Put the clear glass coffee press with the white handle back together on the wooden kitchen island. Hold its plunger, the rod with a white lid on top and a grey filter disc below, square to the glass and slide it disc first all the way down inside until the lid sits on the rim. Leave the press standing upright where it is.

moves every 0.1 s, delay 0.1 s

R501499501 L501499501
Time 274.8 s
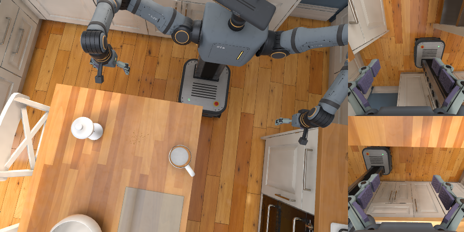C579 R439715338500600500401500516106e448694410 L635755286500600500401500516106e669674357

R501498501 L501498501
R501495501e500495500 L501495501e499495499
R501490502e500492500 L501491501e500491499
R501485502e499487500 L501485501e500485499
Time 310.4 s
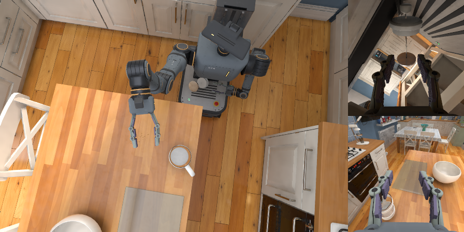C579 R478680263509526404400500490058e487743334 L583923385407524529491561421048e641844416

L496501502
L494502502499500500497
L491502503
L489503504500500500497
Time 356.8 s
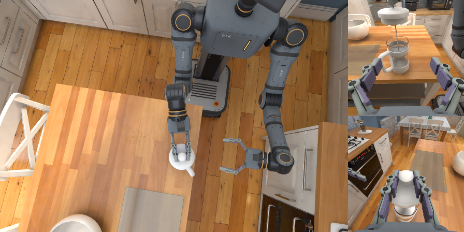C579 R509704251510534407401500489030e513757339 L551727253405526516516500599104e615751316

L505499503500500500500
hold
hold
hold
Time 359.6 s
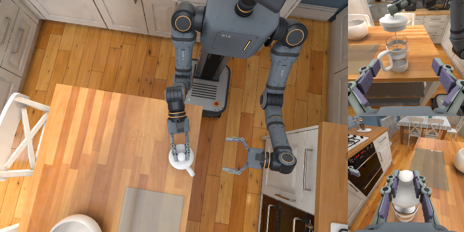C579 R508710251510534407401500489030e513761343 L553728253405525516516500599106e616751316

R500506502
R500506502
R500506502
R500506502
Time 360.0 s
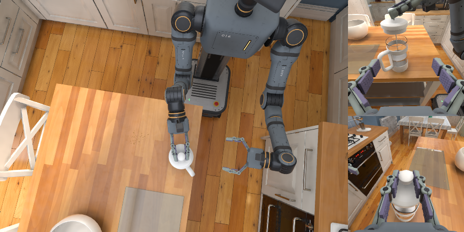C579 R508713251510534407401500489030e513762345 L553728253405525516516500599106e616751316

R500506502
R500506502
R500506502
R500506501
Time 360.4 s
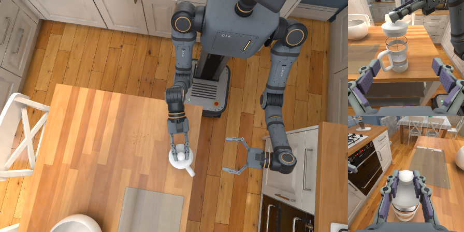C579 R508716252510534407401500489030e513764348 L553728253405525516516500599106e616751316

R500506501
R500507501
R500507501
R500507502
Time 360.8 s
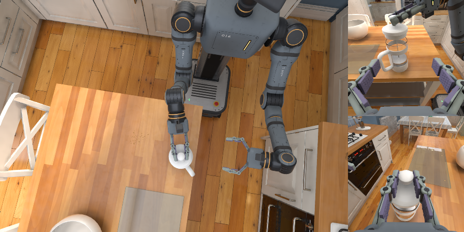C579 R508718252510534407401500489030e514765349 L553728253405525516516500599106e616751316

R501506501
R501505501
R501505501
R500506501
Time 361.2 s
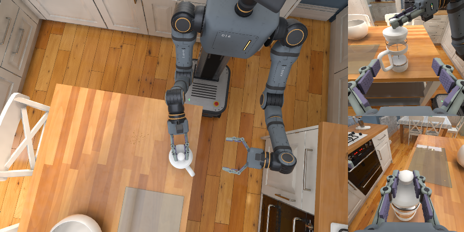C579 R508720251510534407401500489030e514766351 L553727253405525516516500599106e616751316

R500504502
R500502502
hold
hold
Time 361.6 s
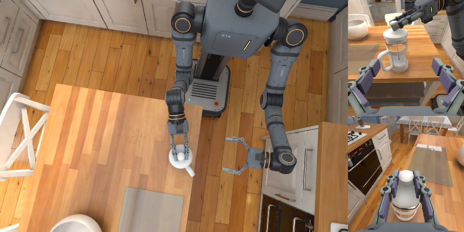C579 R508722252510534407401500489030e515767352 L552728253405525516516500599106e616751316

hold
R500499501
R500500501
R500501500
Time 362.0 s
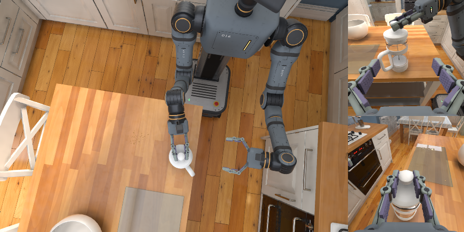C579 R508722251510534407401500489030e515767352 L553728253405525516516500599106e616751316

R500502500
hold
R500501501
R500501502
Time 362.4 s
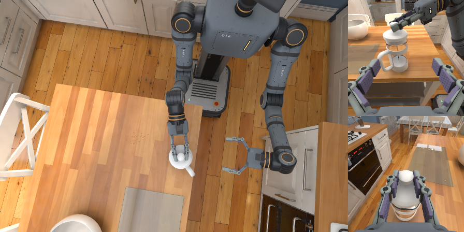C579 R508723251510534407401500489030e515767353 L553728253405525516516500599106e616751316

R500501502
R500501502
R500501501
R500501500
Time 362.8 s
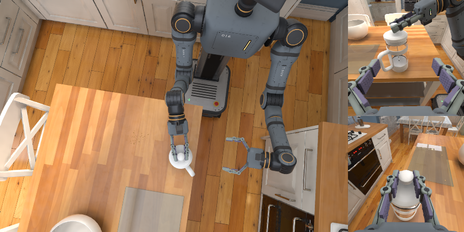C579 R508724251510534407401500489030e515768354 L553727253405525516516500599106e616751316

R500501500
R500501501
hold
R500501502
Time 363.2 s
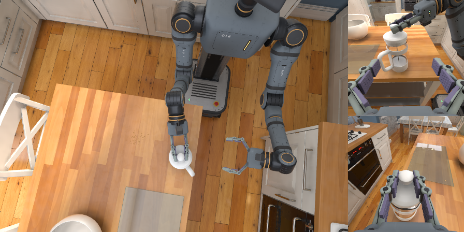C579 R508725251510534407401500489030e515768354 L553728253405525516516500599106e616751316

hold
R500501502
R500501502
R501501502
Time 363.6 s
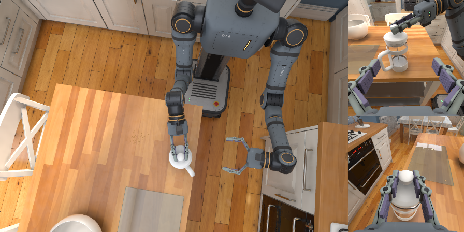C579 R508725251510534407401500489030e515768355 L553728253405525516516500599106e616751316

R501501502
R501501501
R500501501
R500501501
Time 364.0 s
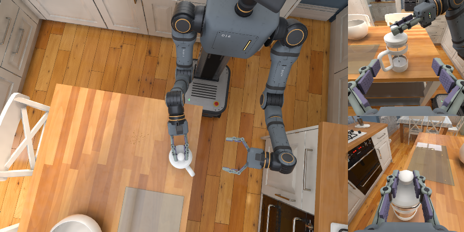C579 R508726251510534407401500489030e515769355 L553727253405525516516500599106e616751316

R500501501
R500501501
R500501501
R500501501
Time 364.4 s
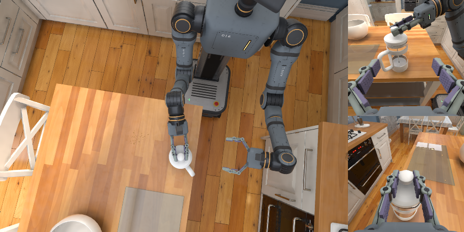C579 R508727251510534407401500489030e515769356 L553728253405525516516500599106e616751316

R500501501
R500501502
R500501502
hold
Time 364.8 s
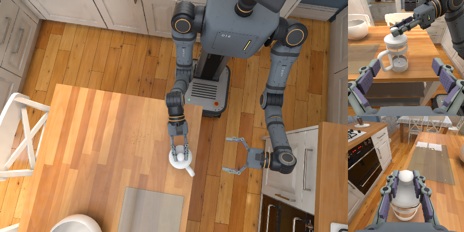C579 R508728251510534407401500489030e515769356 L553728253405525516516500599106e616751316

R500502501
hold
R500503501
R500504501
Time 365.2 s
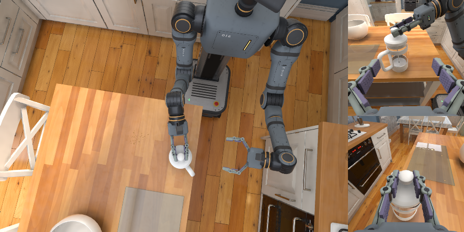C579 R508728251510534406401500489030e515769357 L553727253405525516516500599106e616751316

R500499501500500500500
hold
hold
hold
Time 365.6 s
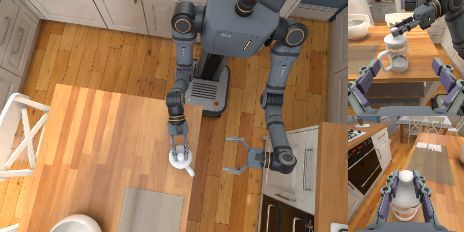C579 R508728251510534406401500489030e515769357 L553728253405525516516500599106e616751316

hold
hold
R500499501500500500528
hold
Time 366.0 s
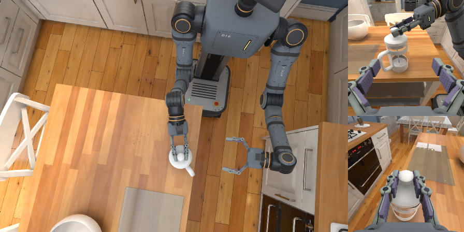C579 R508728251510534406401500489030e515769357 L553727253405525516516500599106e616751316

hold
hold
hold
R500499502
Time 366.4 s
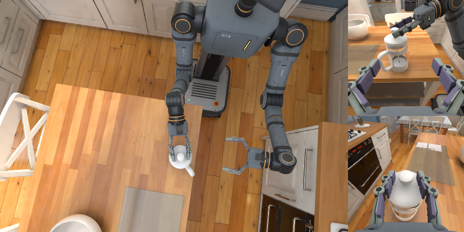C579 R508728251510534407401500489058e515769357 L553727253405525516516500599106e616751316

R500499502501500500516
R500498503
R500496503500500500517
R499493505
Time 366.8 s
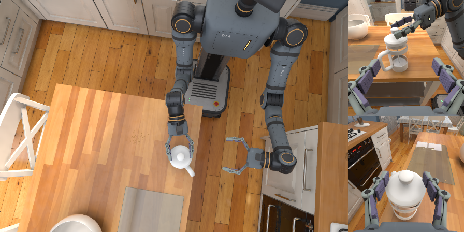C579 R508728251510535407401500489079e515769356 L553727253405525516516500599106e616751316

R498491508500500500505
R496488511
R495486513500500500507
R495484514
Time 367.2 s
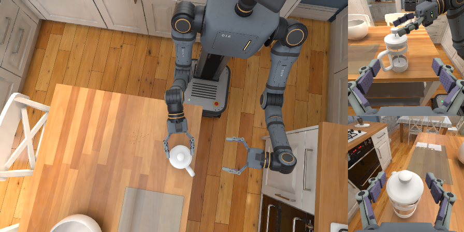C579 R507724254510535407401500489090e512769356 L553727253405525516516500599106e616751316

R494483515500500500507
R494482516
R494481516500500500506
R494480517
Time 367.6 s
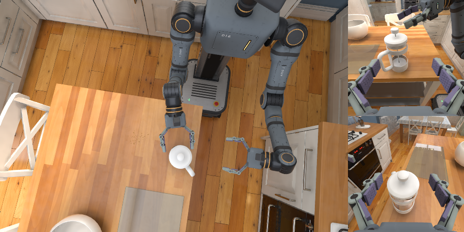C579 R505719258510535407401500489098e507768355 L553727253405525516516500599106e616751316

R494479517500500500505
R494480517
R495481517
R496482516
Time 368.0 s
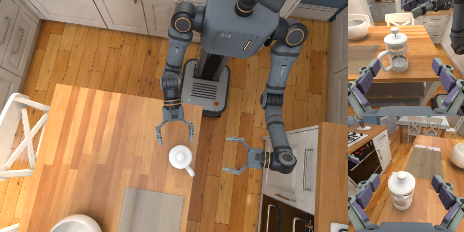C579 R503712265510534407401500489106e496766353 L553727253405525516516500599106e616751316

R497483514
R497484512
R497487511
R497490509
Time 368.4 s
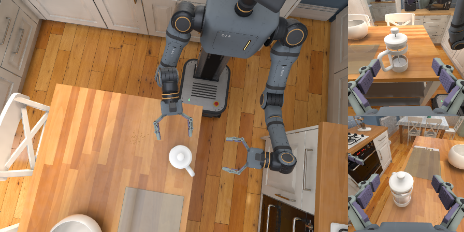C579 R502707269510535407401500489106e488762352 L552727253405525516516500599106e616751316

R498493507
hold
hold
hold
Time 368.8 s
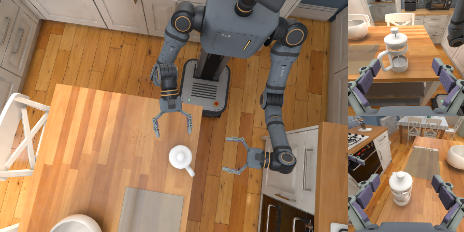C579 R501705270510535407401500489106e484761352 L552727253405525516516500599106e616751316

R500499501
hold
hold
hold
